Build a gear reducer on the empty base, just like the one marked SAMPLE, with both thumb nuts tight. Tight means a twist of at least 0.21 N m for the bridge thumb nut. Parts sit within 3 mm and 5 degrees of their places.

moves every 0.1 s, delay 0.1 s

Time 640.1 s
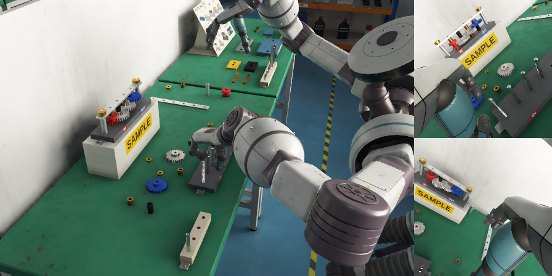C533 R519625594500600499407500536119t521487652i530630654m506630655e596640660 L499689501490599509580513442021t524471634i525413635m509446593e560624371

L489498443498491499500
L490498443499491499500
L490498443499491499500
L490499443498491499500
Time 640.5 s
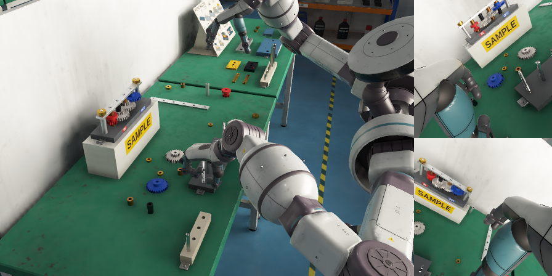C533 R519625594500600499407500536119t521487652i530630654m506630655e596640660 L495687479490599507587512452021t524471634i525413635m509446593e573649358

L489499443498492499500e521562494
L489501443498492499500e521556497
L490503444498493499500e521548499
L491506449498494499500
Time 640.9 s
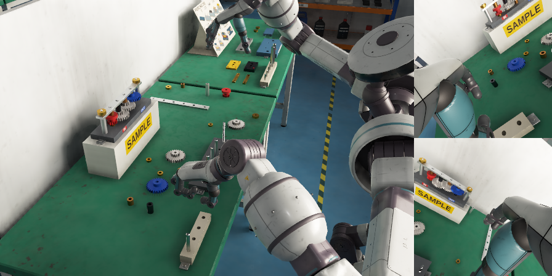C533 R519625595500600499407500536119t521487652i530630654m506630655e596640660 L491687453491599506592511462021t524471634i525413635m509446593e584682355

L492508457498495499500
L494510468498496500500
L496511478498497500500
L497510488499498500500
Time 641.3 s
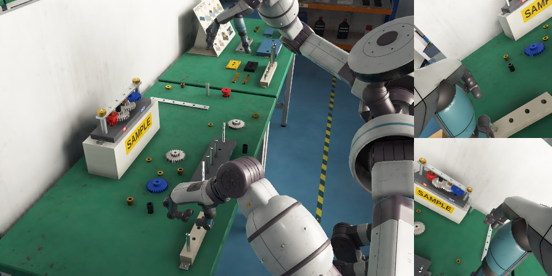C533 R519625594500600499407500536119t521487652i530630654m506630655e596640660 L488691438491599504594510468021t524471634i525413635m509446593e590693356

L498507494
L499504498
hold
hold
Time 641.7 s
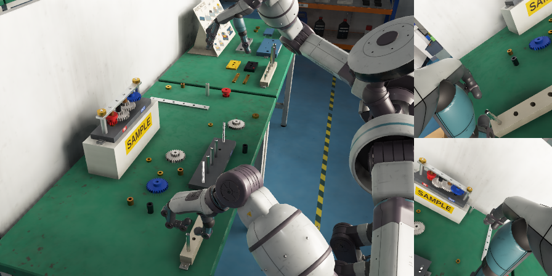C533 R519625594500600499407500536119t521487652i530630654m506630655e596640660 L487693436491600504594510469021t524471634i525413635m509446593e591695356

L500508500t500498500i500502500
L500517500t500495500i500505500
L500524500
L499524499i500505500
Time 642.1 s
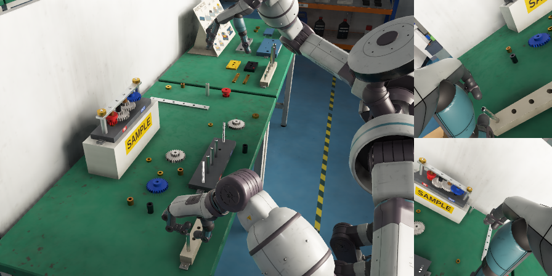C533 R519625595500600499407500536119t521487652i530630654m506630655e596640660 L487697436491600503594510469017t524468634i525416635m509446593e592696356

L500521500t500498500i501505500
L500516500i501505500
L500510500t500498500i501505500
L500506500t500497499i500505500
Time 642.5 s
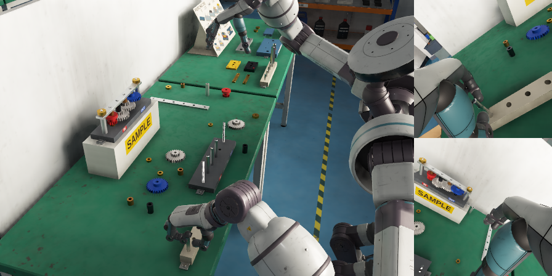C533 R519625594500600499407500536119t521487652i530630654m506630655e596640660 L487705436491600503594510469011t524465634i527422635m509446593e595701357

Lt500496499i500505500
Li500505500
Lt500497500i501505500
Lt500497500i501505500
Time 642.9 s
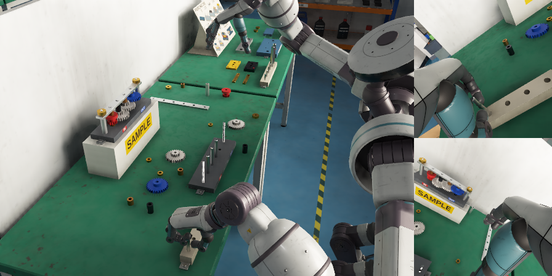C533 R519625594500600499407500536119t521487652i530630654m506630655e596640660 L487706436491600503594510469004t524461633i527428636m509446593e596702357

Lt500496500i501505500
Lt500496500i500504500
Lt500499500i500501499
Lt500498499i500503498m500500498
L500497500t501496497i501505496m500501496
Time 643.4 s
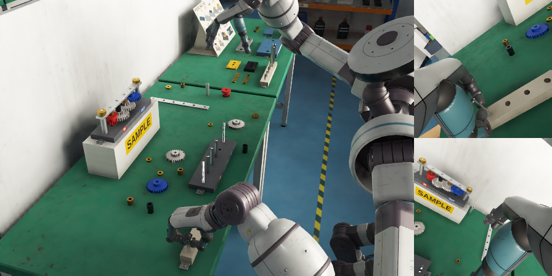C533 R519625594500600499407500536119t521487652i530630654m506630655e596640660 L487706436491600503594510469000t524459633i527432636m509446593e596701357

L500493500t501495497i501505497
L500488500t501494498i501506498m500500496
L500486500m500500496
L500484500m500500496
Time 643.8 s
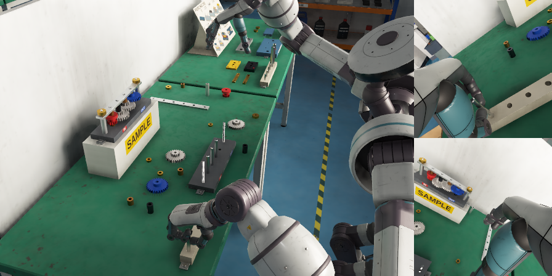C533 R519625594500600499407500536119t521487652i530630654m506630655e596640660 L487703436491600503594510469000t524458633i528433635m509446588e595700357

L500484500i501505497m500500496
L500485500
L500487500m500500496
hold
